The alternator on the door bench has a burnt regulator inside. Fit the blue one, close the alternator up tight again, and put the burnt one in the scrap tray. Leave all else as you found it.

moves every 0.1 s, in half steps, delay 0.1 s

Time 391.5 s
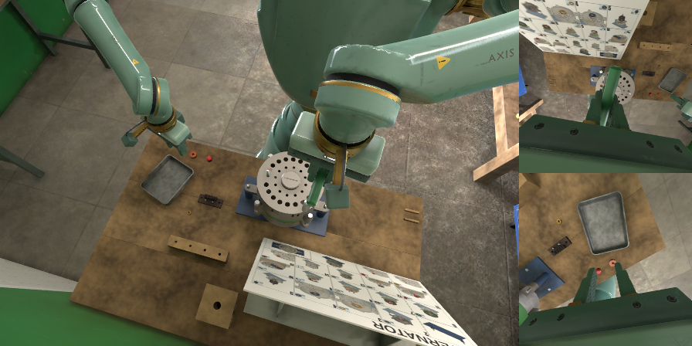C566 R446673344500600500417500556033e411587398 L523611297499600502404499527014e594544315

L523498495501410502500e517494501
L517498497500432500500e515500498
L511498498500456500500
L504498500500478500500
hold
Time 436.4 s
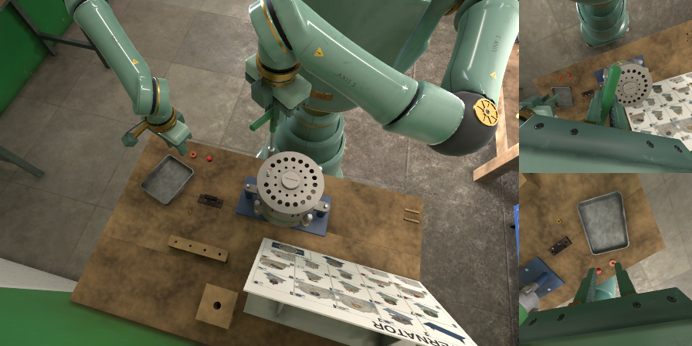C566 R446673344500600500417500556033e411587398 L510623331499600497563498422014e572590310

L498500501501612502500e502498499
L500500500501610502500e502498499
L501500502501610502500e498504501
L501500502501610502500e498504501
L500500500501610502500e497510502
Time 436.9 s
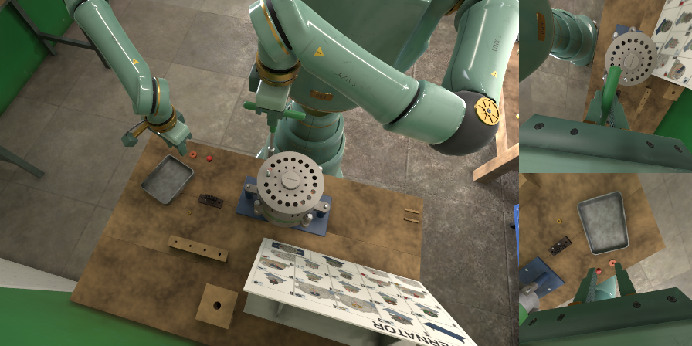C566 R446673344500600500417500556033e411587398 L506623331497600499469498405014e572590310

L500500500501612502500
L500498500500588500500
L501492502500542500500
L501488502501512502500
L501498502500498500500
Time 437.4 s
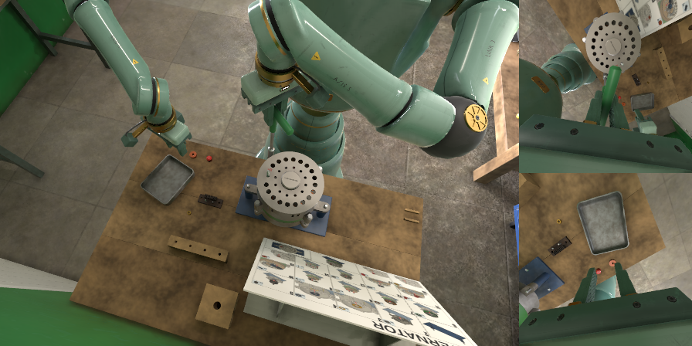C566 R446673344500600500417500556033e411587398 L505623332497600501415498447014e571594311

hold
hold
hold
hold
hold
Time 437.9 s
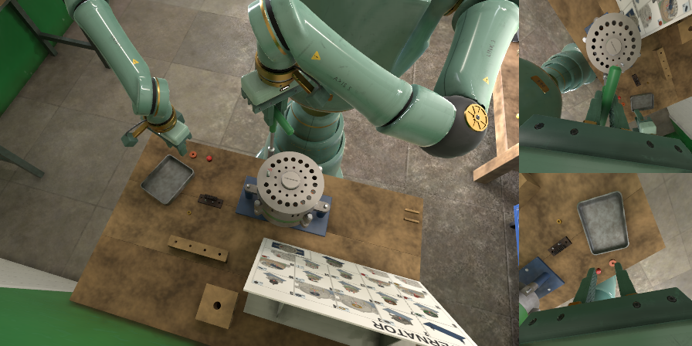C566 R446673344500600500417500556033e411587398 L504623332497600501416499446014e571594311

L501498502500504500500
hold
L501490502500504500500
L503484501500494500500
L503482501500456500500
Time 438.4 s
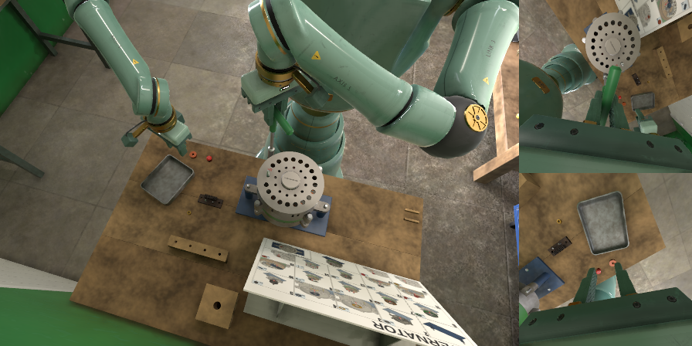C566 R446673344500600500417500556033e411587398 L504622332497600501415498448014e571594311

L501492502500412500500
L501496502500390500500
L500498500500386500500e513456494
L501498502500388500500
L501498502500388500500
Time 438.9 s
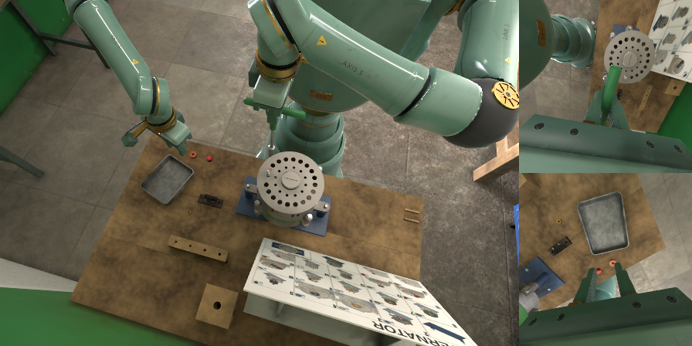C566 R446673344500600500417500556033e411587398 L507621330497600499481499402014e574583309

L501498502500386500500
L501498502500386500500
L501498502500386500500
L498496501500388500500
L498496501500388500500
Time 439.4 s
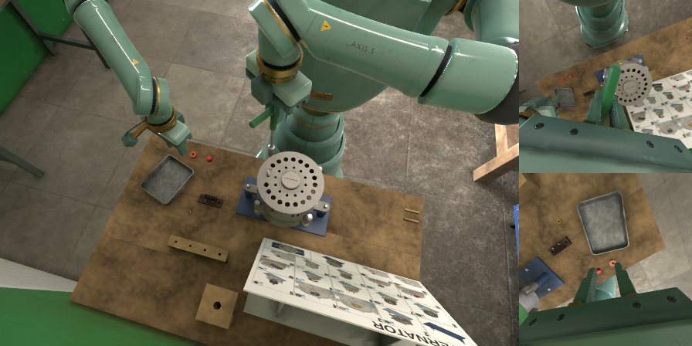C566 R446673344500600500417500556033e411587398 L510621332500600498575499433014e576569310

L500496500500388500500
L501498502500388500500
L501498502500384500500
L501498502499386498500
L500498500499386498500
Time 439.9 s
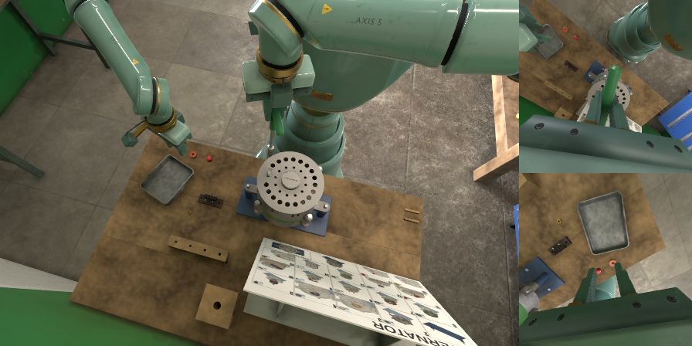C566 R446673344500600500417500556033e411587398 L511621335502600498596499529014e577556314

L500496500500386500500
L500496500500386500500
L502498499500388500500
L500498500500386500500
L500498500500388500500e496478519
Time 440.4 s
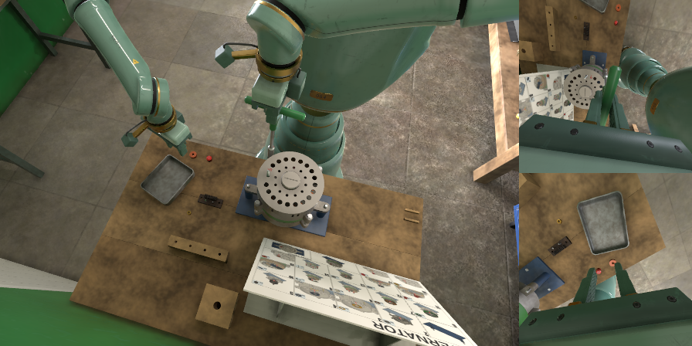C566 R446673344500600500417500556033e411587398 L508621337503600501524498597014e575543322

L503498501500386500500e499494506
L503498501500388500500e500500500
L502498499500390500500e500500500
L500498500500402500500e498500501
L500498500500416500500e500500500
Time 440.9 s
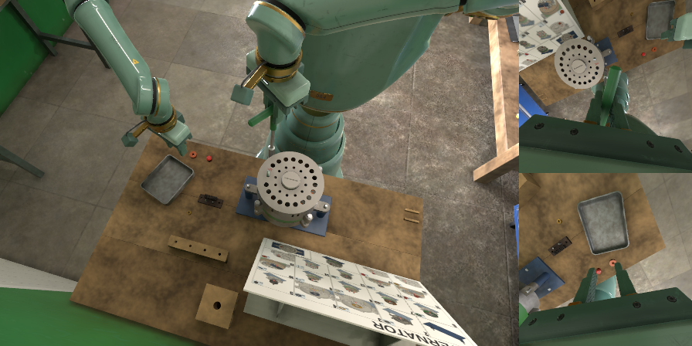C566 R446673344500600500417500556033e411587398 L505621336501600503431498572014e574540325

L501498502500438500500
L501498502500456500500e500500500
L501498502500478500500
L500498500500492500500
hold
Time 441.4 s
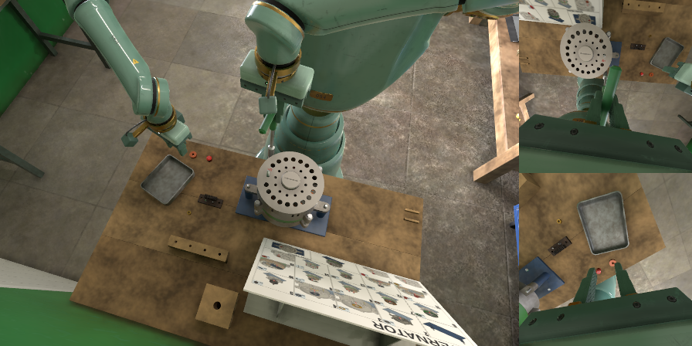C566 R446673344500600500417500556033e411587398 L504621335500600503407499537014e574540325

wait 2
L501500502
L501504502
L501508502
L501508502
L501506502501524502500
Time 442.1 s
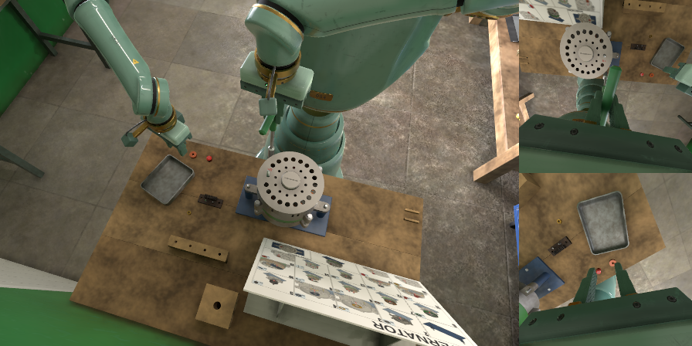C566 R446673344500600500417500556033e411587398 L504622335500600503407499537014e573540325

L501502502500568500500
L501500502500600500500
L500498500500612500500
L500498500501612502500
L500498500501614502500
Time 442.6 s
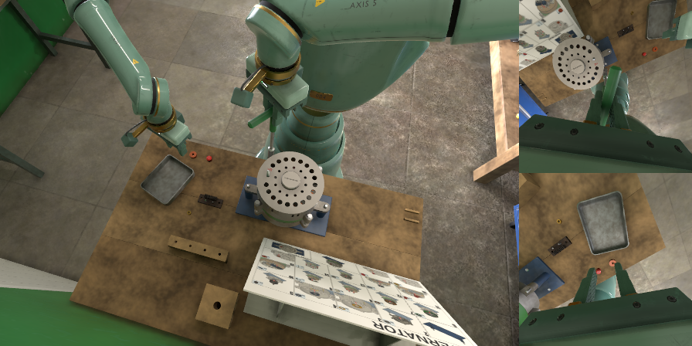C566 R446673344500600500417500556033e411587398 L505623337501600503446499584014e575548319

L500500500500614500500
L501500502500614500500
L501500502501614502500
L501500502501614502500
L501500502501614502500
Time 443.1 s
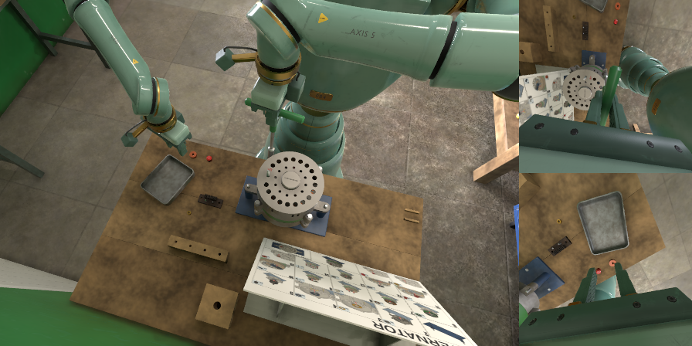C566 R446673344500600500417500556033e411587398 L509623337503600501544498590014e576562312

L501502502500612500500
L501502502500614500500
L501502502501614502500
L503500501501612502500
L501500502501614502500e492558498
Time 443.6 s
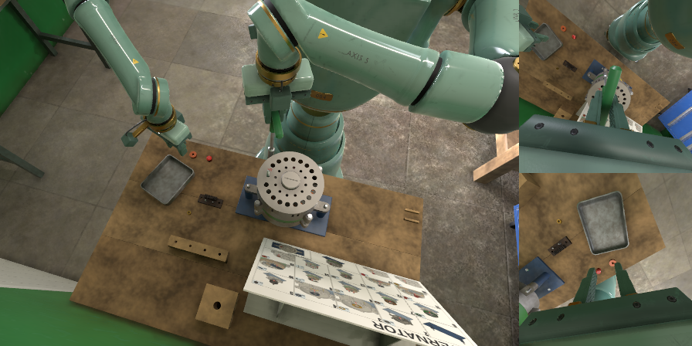C566 R446673344500600500417500556033e411587398 L511623334502600498600498508014e575575309

L501500502500616500500
L501500502500614500500
L501500502501614502500
L501500502501614502500
L501500502501614502500e498524504
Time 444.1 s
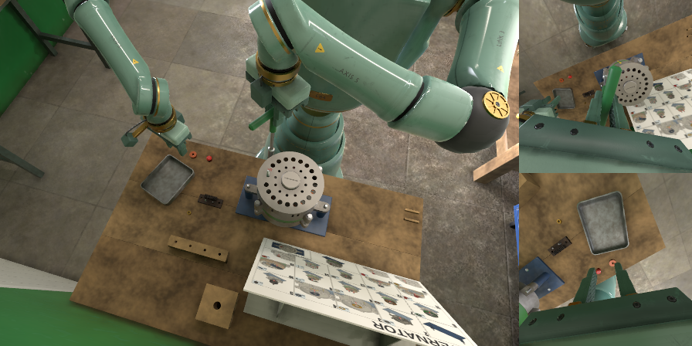C566 R446673344500600500417500556033e411587398 L509623331499600497558498419014e573588309

L501500502501612502500e503508501
L501500502500614500500e500500500
L501500502500614500500e502500499
L501500502502614499500
L503500501502614499500
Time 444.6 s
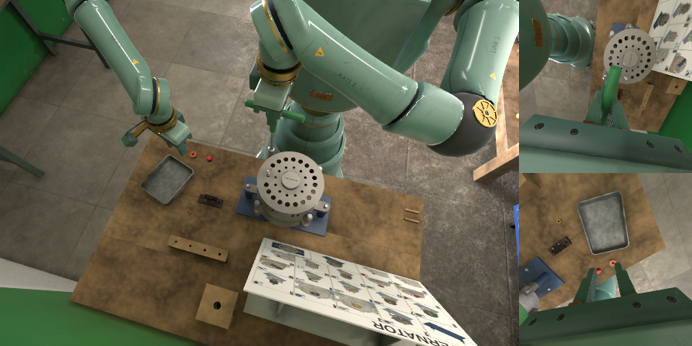C566 R446673344500600500417500556033e411587398 L506623331496600499460498408014e572591310

L501496502499588498500
L501492502500546500500
L501488502
L501486502502484499500
L500492500500440500500
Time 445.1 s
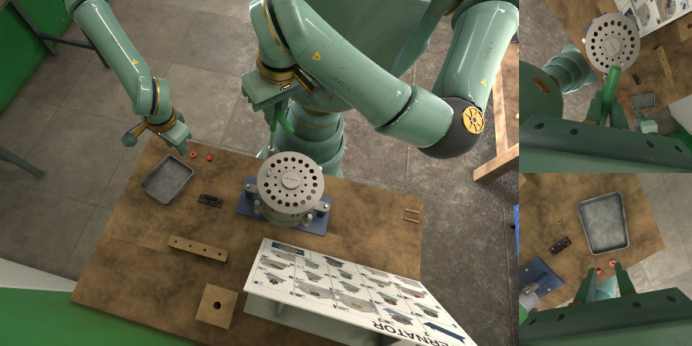C566 R446673344500600500417500556033e411587398 L505622332497600501414498448014e571595311

L500496500500402500500
L501498502500388500500
L501498502500388500500
L501498502500388500500e511456495
L501498502500386500500
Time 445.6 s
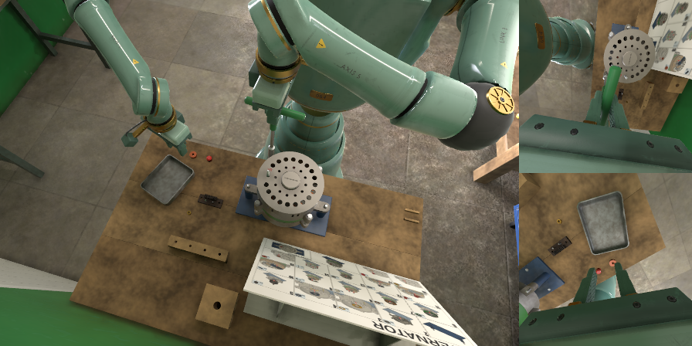C566 R446673344500600500417500556033e411587398 L507621331497600499477499403014e573584309

L503496501500386500500
L501496502500388500500e507454503
L499498503500388500500
L498498501500386500500e506458506
L500498500500386500500
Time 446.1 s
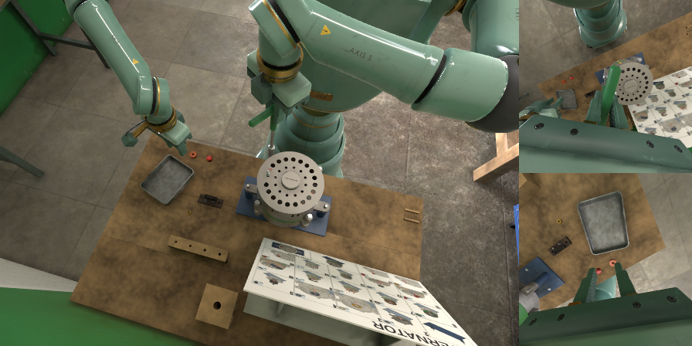C566 R446673344500600500417500556033e411587398 L510621332499600497571499430014e576572310

L501498502500386500500
L501498502500386500500
L501496502500388500500
L500496500500386500500
L500498500500386500500
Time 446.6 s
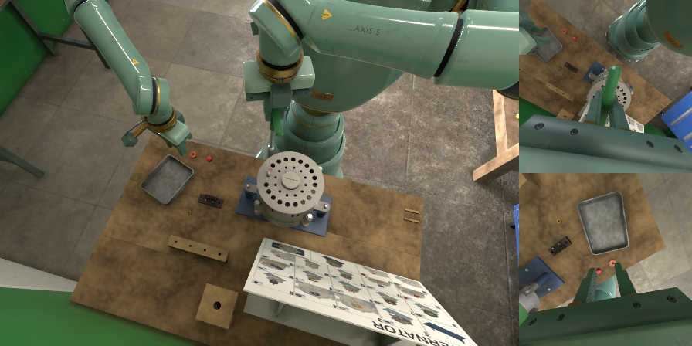C566 R446673344500600500417500556033e411587398 L511621335502600498597499526014e577559313

L500498500502386499500
L500498500502388499500
L500496500500386500500
L500498500499386498500e490448540
L502498499500388500500e489458535
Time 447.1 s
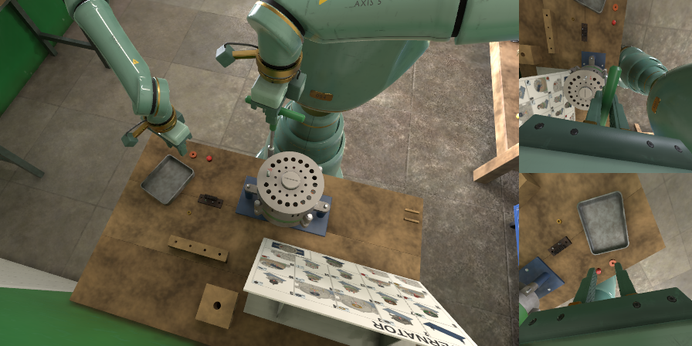C566 R446673344500600500417500556033e411587398 L508621337503600501527498596014e575546320

L502496499500386500500e497478518
L502496499500388500500e499494506
L502498499500394500500e499498503
L500498500500406500500e499496503
L501498502500424500500e500500500
